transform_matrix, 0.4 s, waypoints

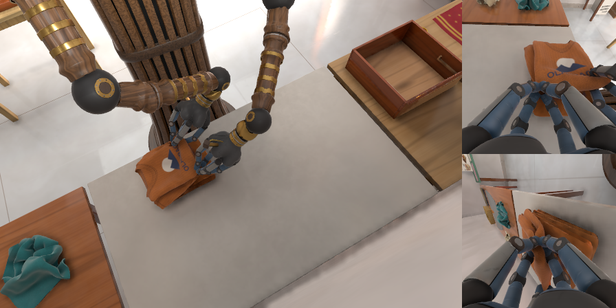R 353 -80 877, 21 -75 -62, 63 59 -50, 3, tips 0 -9 179, 8 1 179, 3 14 179, -16 1 181. L 505 -30 883, 1 -78 -63, -64 -48 60, 2, tips 0 12 180, 8 0 179, -2 -10 180, -18 -1 178. Base. Camera 944 -9 1855, -42 9 -90, 36 93 -7
right matrix: -0.749 0.628 0.209 0.353 0.286 0.592 -0.753 -0.080 -0.597 -0.505 -0.624 0.877; gripper: 0.003; thumb: 0.000 -0.009 0.179; index: 0.008 0.001 0.179; middle: 0.003 0.014 0.179; ring: -0.016 0.001 0.181
left matrix: 0.768 -0.641 0.008 0.505 -0.397 -0.485 -0.779 -0.030 0.503 0.595 -0.626 0.883; gripper: 0.002; thumb: 0.000 0.012 0.180; index: 0.008 0.000 0.179; middle: -0.002 -0.010 0.180; ring: -0.018 -0.001 0.178
base: 0.000 0.000 0.000

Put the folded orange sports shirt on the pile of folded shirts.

right matrix: -0.746 0.629 0.219 0.352 0.258 0.576 -0.776 -0.063 -0.614 -0.522 -0.592 0.869; gripper: 0.000; thumb: 0.000 0.016 0.163; index: -0.024 0.000 0.153; middle: 0.000 -0.020 0.155; ring: 0.023 0.000 0.154
left matrix: 0.761 -0.649 0.009 0.502 -0.383 -0.460 -0.801 -0.013 0.524 0.607 -0.598 0.872; gripper: 0.000; thumb: 0.000 -0.003 0.172; index: -0.009 0.000 0.168; middle: 0.000 0.009 0.168; ring: -0.003 0.000 0.169
